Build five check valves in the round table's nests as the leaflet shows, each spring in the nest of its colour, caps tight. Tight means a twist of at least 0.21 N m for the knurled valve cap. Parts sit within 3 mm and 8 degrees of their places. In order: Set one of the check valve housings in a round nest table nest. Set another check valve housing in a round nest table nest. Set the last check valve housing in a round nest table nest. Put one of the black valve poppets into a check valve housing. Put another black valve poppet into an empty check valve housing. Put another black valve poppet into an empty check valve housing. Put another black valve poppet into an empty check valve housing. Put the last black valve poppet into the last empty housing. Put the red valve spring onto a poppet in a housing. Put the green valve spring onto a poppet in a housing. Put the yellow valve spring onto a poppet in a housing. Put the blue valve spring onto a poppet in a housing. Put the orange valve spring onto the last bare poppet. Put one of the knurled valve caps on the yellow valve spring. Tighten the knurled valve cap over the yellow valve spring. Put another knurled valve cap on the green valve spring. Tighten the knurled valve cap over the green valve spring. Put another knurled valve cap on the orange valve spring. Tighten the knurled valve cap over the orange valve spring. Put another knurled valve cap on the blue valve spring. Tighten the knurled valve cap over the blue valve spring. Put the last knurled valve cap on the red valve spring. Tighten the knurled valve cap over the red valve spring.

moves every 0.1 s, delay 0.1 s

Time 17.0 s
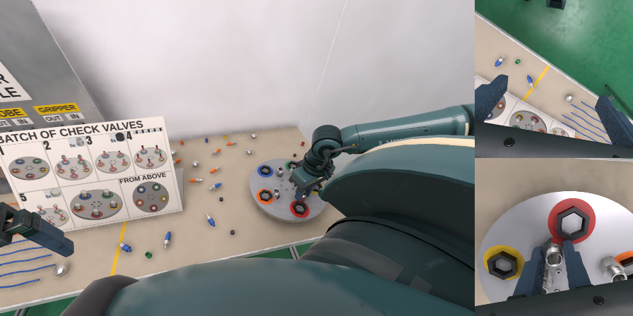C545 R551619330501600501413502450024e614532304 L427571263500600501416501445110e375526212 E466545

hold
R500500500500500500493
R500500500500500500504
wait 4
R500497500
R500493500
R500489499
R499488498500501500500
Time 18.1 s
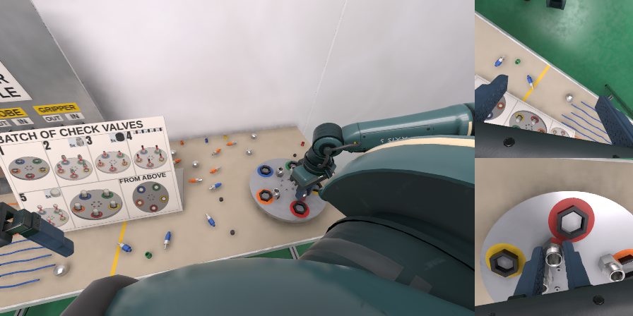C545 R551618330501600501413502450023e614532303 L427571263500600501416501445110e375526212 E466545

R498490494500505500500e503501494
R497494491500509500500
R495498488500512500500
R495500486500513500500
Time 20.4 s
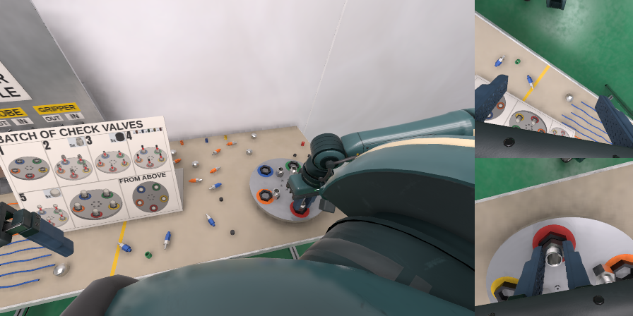C545 R548619321502600500403502476023e614533303 L427571263500600501416501445110e375526212 E466545

R500501500
R500501500
R500501500
hold
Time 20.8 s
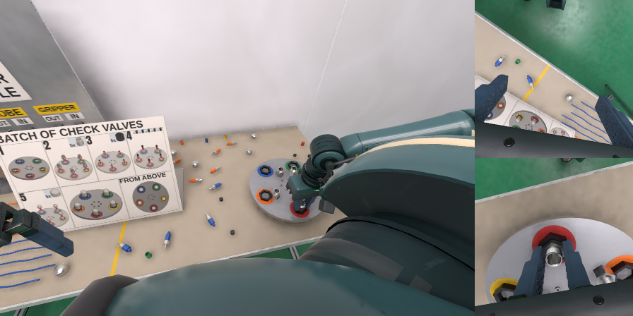C545 R548619321502600500403502476023e614533303 L427571263500600501416501445110e375526212 E466545

hold
R500501500500500500514
R500501500500500500509
hold
hold
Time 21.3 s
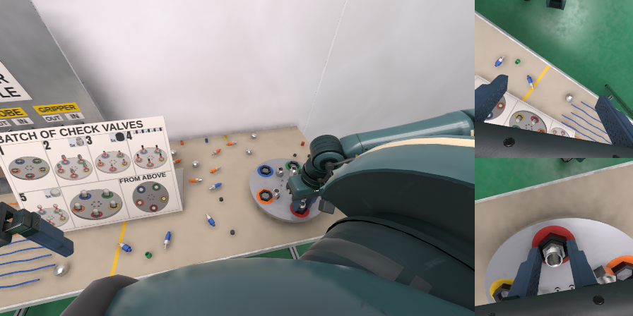C545 R548620321502600500403502476032e614533304 L427571263500600501416501445110e375526212 E466545

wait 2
R500494500
R500488500
R500482500
R501480502500499500500
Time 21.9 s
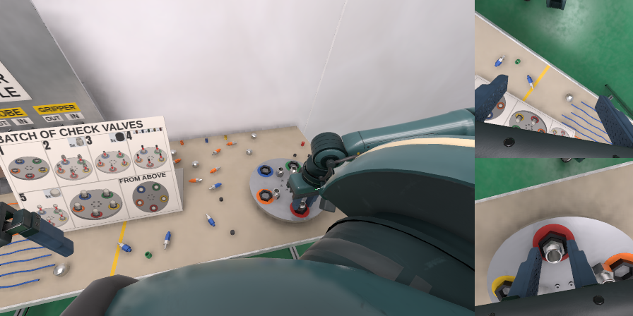C545 R548617321502600500403502476032e614532302 L427571263500600501416501445110e375526212 E466545

R502484509500496500500
R503491516500492500500
R504497521500489500500
R504500524500488500500
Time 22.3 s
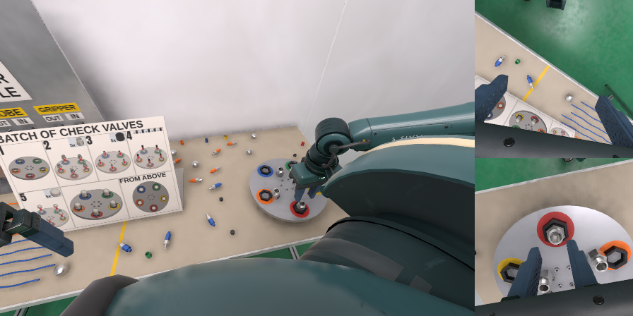C545 R549610324502600500405502470032e615530300 L427571263500600501416501445110e375526212 E466545

R504500525500488500500
R504500525500488500500
R505500524500488500500
R505501523500489500500
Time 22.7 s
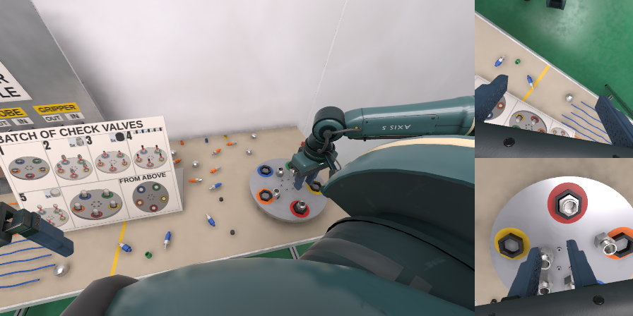C545 R551610335501600500412501453032e614532302 L427571263500600501416501445110e375526212 E466545

R503503517500492500500
R502505509501495500500
R501504503
hold
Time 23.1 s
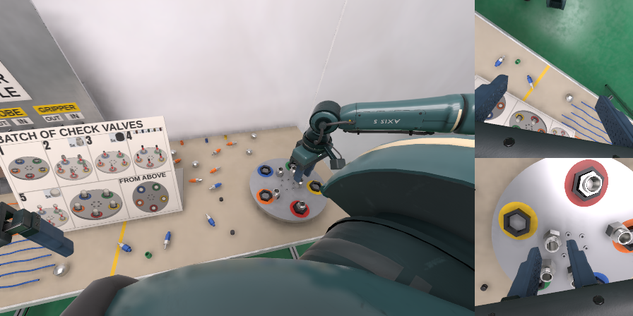C545 R552611342501600501418501442032e613533305 L427571263500600501416501445110e375526212 E466545

hold
hold
R500501500
R500502500
R500504500
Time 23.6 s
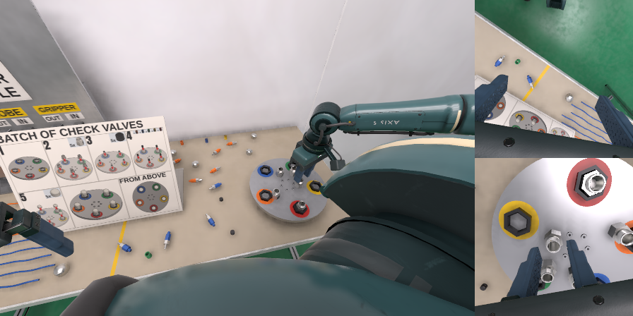C545 R552612342501600501418502442032e613533305 L427571263500600501416501445110e375526212 E466545

R500505501
R500505501
R500505500499500500500
R500505500
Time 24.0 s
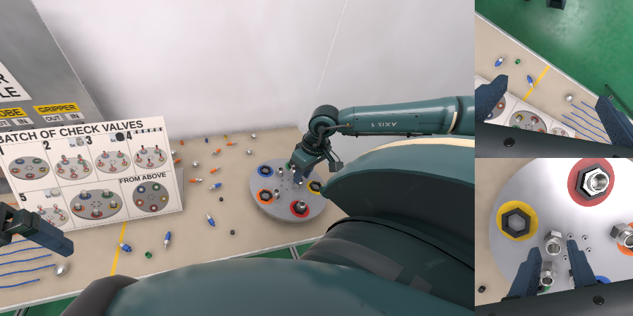C545 R552614343501600501418501442032e613534305 L427571263500600501416501445110e375526212 E466545

R500505500
R500505500
R500505500
R500505500
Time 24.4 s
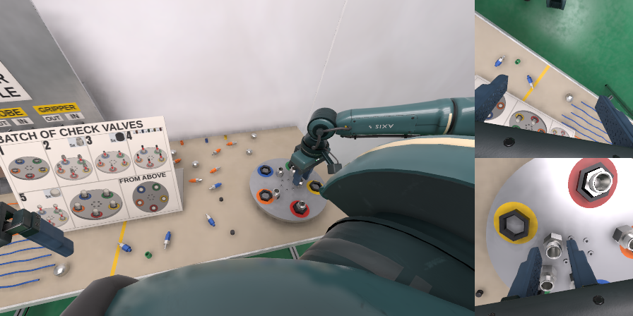C545 R552616343501600500418501442032e612534306 L427571263500600501416501445110e375526212 E466545

R500505500
R500505500
R500505500
R500504500
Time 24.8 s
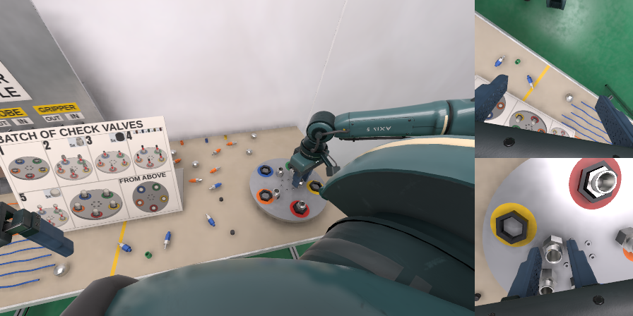C545 R552618343501600500418501442032e612535307 L427571263500600501416501445110e375526212 E466545

hold
R500501500
hold
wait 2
R500500500500500499487
